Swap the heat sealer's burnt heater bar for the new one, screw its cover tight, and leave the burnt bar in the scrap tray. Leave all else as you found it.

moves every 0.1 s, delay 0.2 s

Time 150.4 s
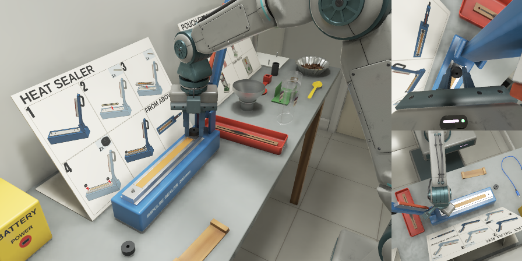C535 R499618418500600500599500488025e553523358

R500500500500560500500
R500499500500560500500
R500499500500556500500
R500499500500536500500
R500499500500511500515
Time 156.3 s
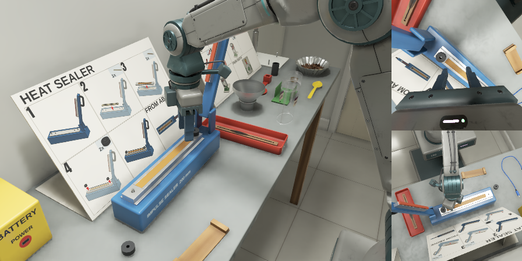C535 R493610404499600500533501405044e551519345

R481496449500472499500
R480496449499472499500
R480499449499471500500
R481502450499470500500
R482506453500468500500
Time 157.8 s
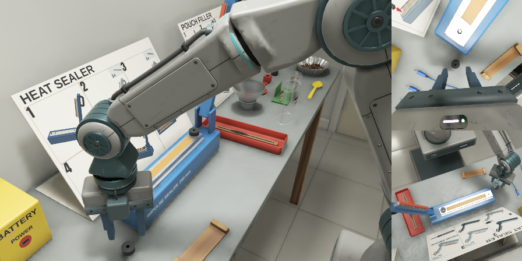C535 R468626345500600500598500518044e542522333

hold
hold
hold
hold
R500509501500500500497
R501518502
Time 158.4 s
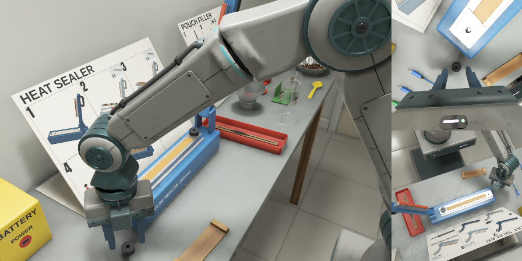C535 R467631345500600500597500525044e540523334

R501520502
R501514501
R500507500
hold
hold
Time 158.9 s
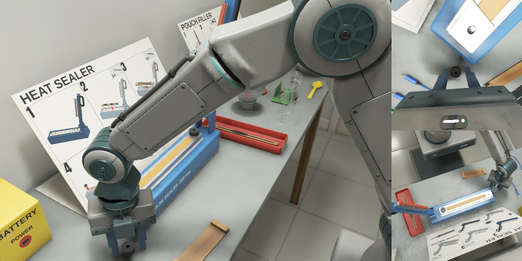C535 R467637345500600500597500525041e537525334

R500500500500500500475
hold
R500500500
hold
hold
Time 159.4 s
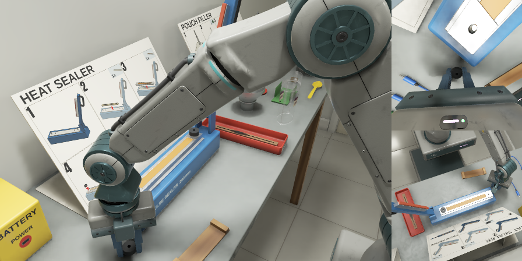C535 R467638345500600500597500525025e536525334

hold
R500493500
R500486501
R500477500500499501500
R499472500499496500500
R501466501500490500500
R502464504500484500500
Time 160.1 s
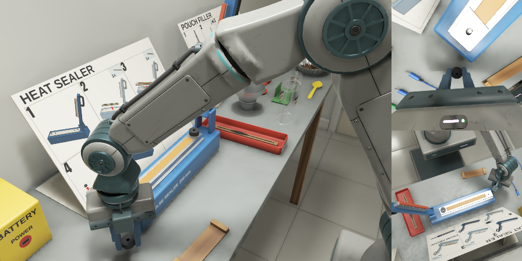C535 R467632345499600500597501526024e539524334

R502464510500481500500
R501467517500481499500
R499473527500481499500
R499477532500481500500
R499482532500481500500
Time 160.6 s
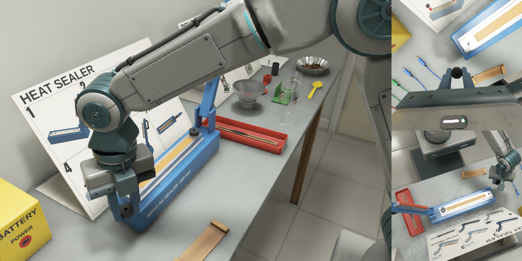C535 R468614350500600500585500552024e547520335

R499486528500481500500
R499490522500481500500
R499494517500481500500
R499498511500480500500
R499501507500481500500
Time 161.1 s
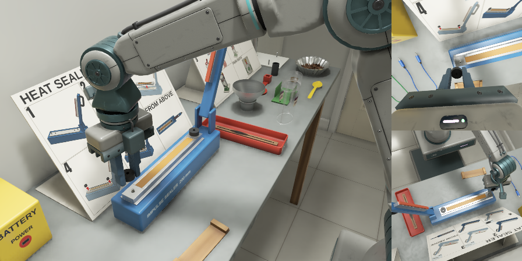C535 R467607364500600499564500577024e548520340

R500501504500488500500
hold
hold
hold
hold
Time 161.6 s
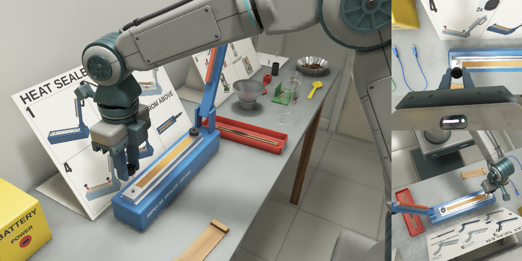C535 R467607366500600499546500589024e547521343

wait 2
R501504500
R503512499
R503518499
R502519500
R500516500
R500511500
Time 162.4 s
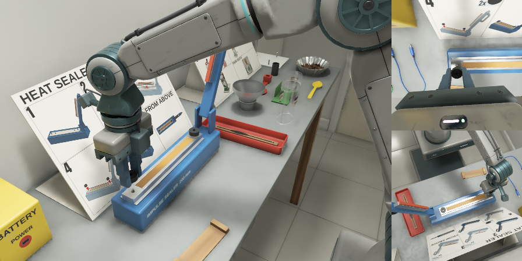C535 R468612366500600499546500589024e547521343

R500507500
R500504500
R500503500
R500503500
R500503500
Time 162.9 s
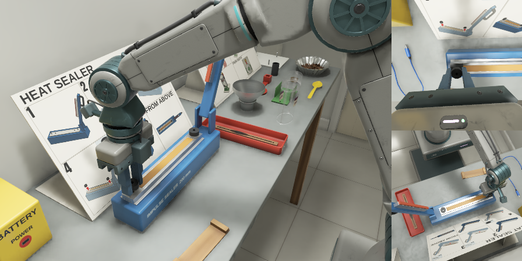C535 R468616366500600499546500589024e545522344

R500503500
hold
R501502500
R501501500
hold
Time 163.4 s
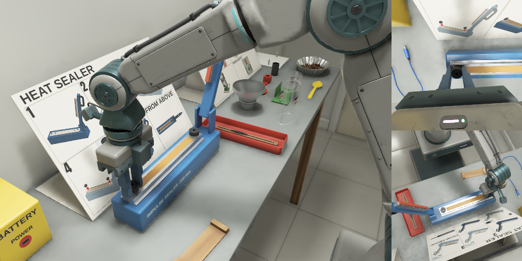C535 R467618366500600500546500589025e545522344

R501502500
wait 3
R501502499500523500500
R501502499500546500500
R501503499500559500500
R501503499500560500500
R501503500500561500500
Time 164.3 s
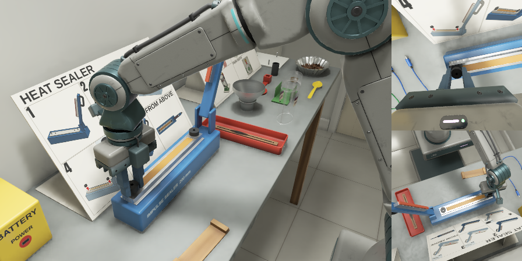C535 R467618366500600500570500572024e544522342

R501503500500561500500
R501503500500560500500
R501503500500560500500
R501503500500561500500
R501503499500561500500
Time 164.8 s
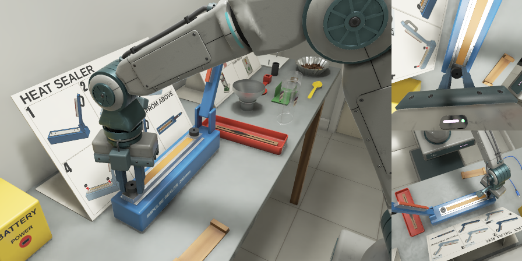C535 R468618367500600500599500486024e542522337

R501503499500561500500
R501503499500557500500
R501503499500537500500
R501502499500516500500
R501500499
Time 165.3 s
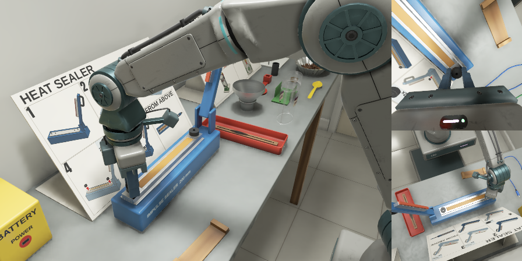C535 R468618367499600500530500405024e540523331

R501497499
hold
hold
hold
hold
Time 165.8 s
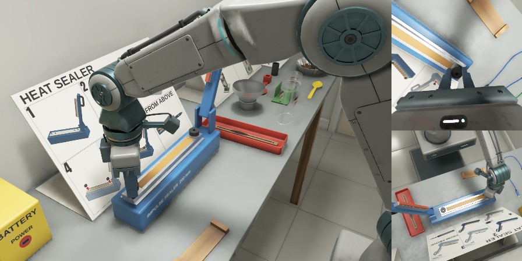C535 R468618367499600500516500401024e540523330

hold
R501499499
R501500499500500500514
R501499500500500500510
R500498501500496500500
R499498501500477500500
R499499500500455500500
R499500500500443500500
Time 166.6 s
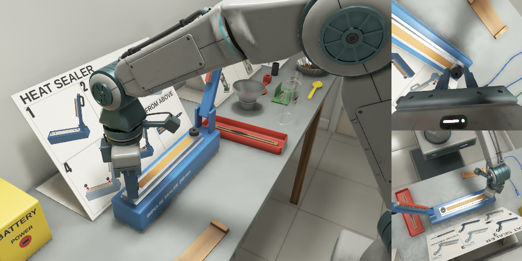C535 R468617366499600500518500402034e540523331

R500500500500441500500
R500499500500441500500
R501499500500440500500
R501500500500440500500
R501501500500440500500
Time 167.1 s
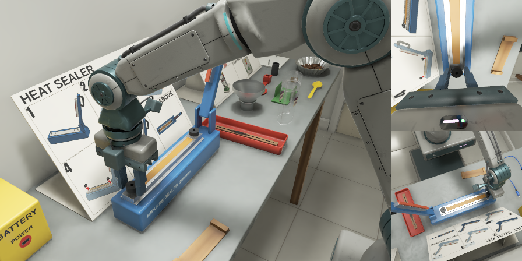C535 R468617366499600500593500463034e542522335

R500501500500440500500
R500500500500440500500
R500500501500441500500
R501500501500444500500
R501501500500463500500
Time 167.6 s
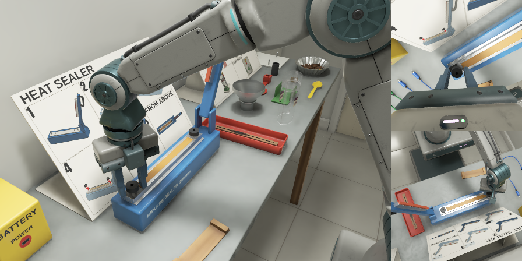C535 R468617366500600500578501562034e544522340

R500500500500489500482
R499500500500521500500
R499500500500545500500
R500500501500557500500
R500500501500560500500
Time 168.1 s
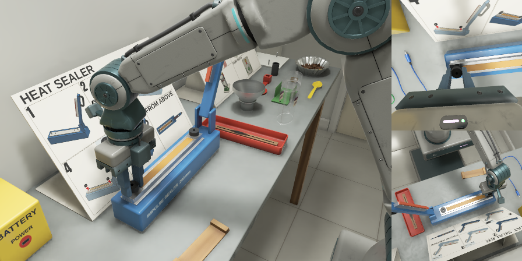C535 R468617366500600499562501578025e545522343

R500499500500560500500
R500499500499560500500
R500499500499560500500
R501499500500560500500
R501499500500560500500
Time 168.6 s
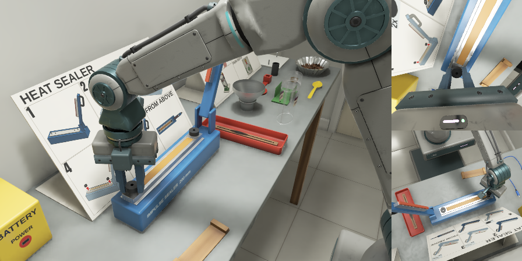C535 R468617366500600499599500486024e543522337

R501499500500560500500
R501499500500560500500
R501499500500556500500
R501499500500536500500
R501499500500511500515
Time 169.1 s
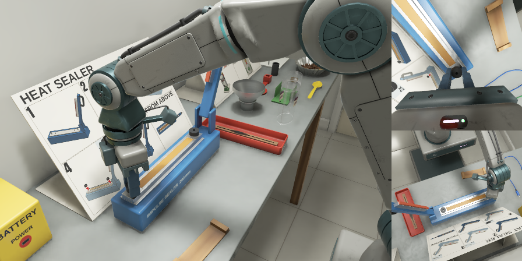C535 R468617366499600500538500407024e540523332

R501499500500480500510
R501499500500456500500
R500500500500442500500
R500500500500440500500
R500500500500440500500
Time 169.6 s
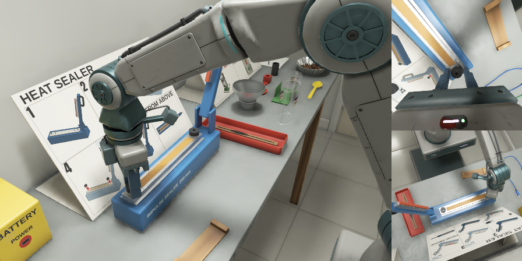C535 R468617367499600500553500415034e540523332

R501500500500440500500
R501500500500440500500
R501500500500440500500
R500500500500441500500
R500500500500441500500
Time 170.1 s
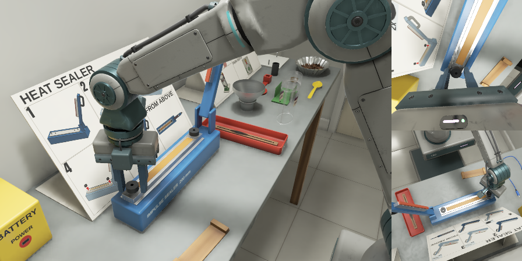C535 R468617366500600500600500494034e543522337

R500501500500440500500e504501514
R499501500500444500500
R500500500500464500500
R500500500500489500482
R500500500500520500500
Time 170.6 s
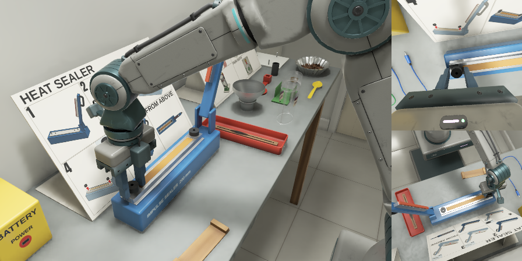C535 R468617366500600500551500586034e545522343

R500500500500544500500
R500500500500557500500
R500500500500560500500
R500500501500560500500
R500500501500560500500
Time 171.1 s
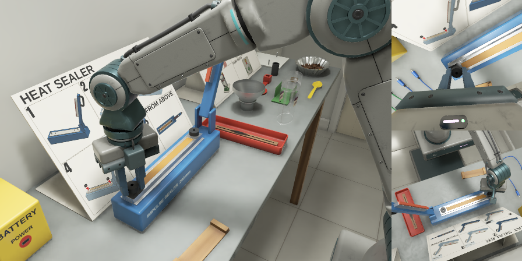C535 R468617366500600500588500547025e544522341

R500500501500560500500
R500500500500560500500
R500500500500560500500
R501500500500560500500
R501500500499560500500
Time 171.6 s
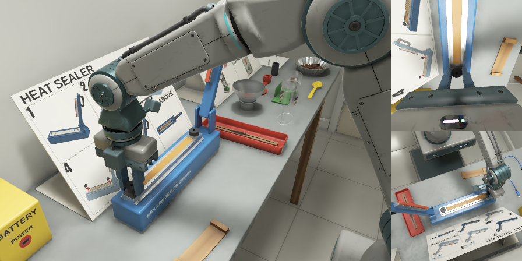C535 R468617366499600500585500447025e542522335

R501500500499556500500
R501500500500537500500
hold
hold
hold
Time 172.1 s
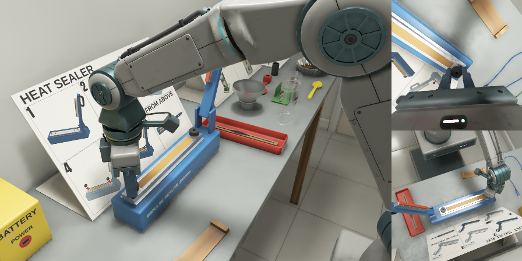C535 R468617366499600500517500401025e540523331

R502500500500477500515
R502499500500453500509
R501499500500440500500
R500499500500440500500
R500500500500440500500
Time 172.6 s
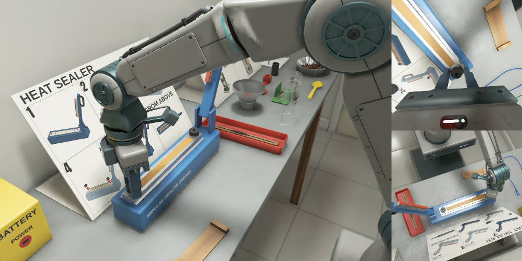C535 R468617367499600500554500416034e541522332

R500500500500440500500
R500500500500440500500
R499500500500440500500
R500500500500441500500
R500500500500441500500
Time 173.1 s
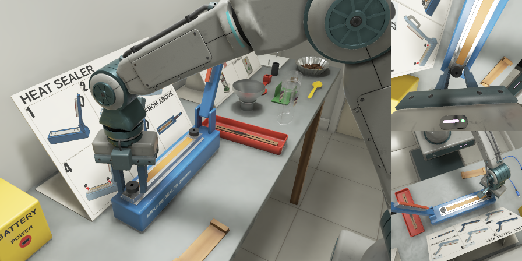C535 R468617366500600499600500504034e543522337

R500500500500440500500
R500499501500444500500
R500500500500463500500
R500500500500489500482
R500500500500521500500
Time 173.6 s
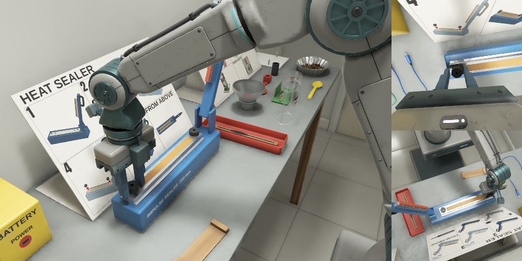C535 R467617366500600499557500582034e544522343

R499500500500545500500
R499500500500557500500
R500500500500560500500
R500500500500560500500
R500501500500560500500
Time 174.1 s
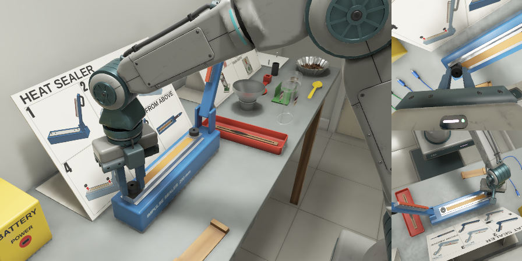C535 R468617366500600499588500547026e544522341

R500500500500560500500
R501500500500560500500
R501501500500560500500
R501501500500559500500
R501500500500559500500
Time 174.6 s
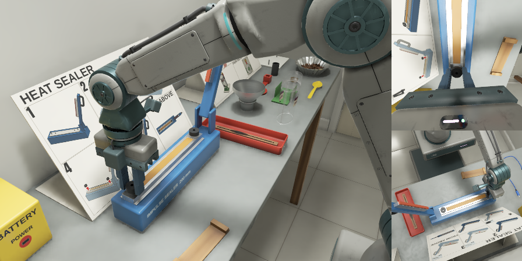C535 R468617367499600500585501447026e542522335

R501500499500556500500
R501500499500537500500
R501500499500512500514
R501500499500480500509
R501500500500455500500
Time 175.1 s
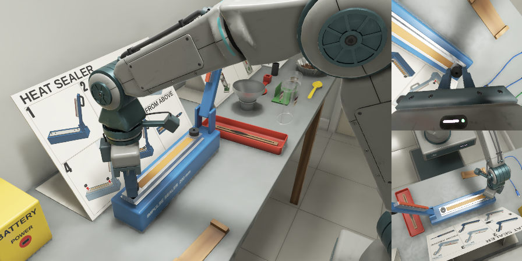C535 R468617367499600500519500402026e540523330

R500500501500442500500
R500500501500440500500
R499499500500440500500
R500500500500440500500
R500500500500440500500
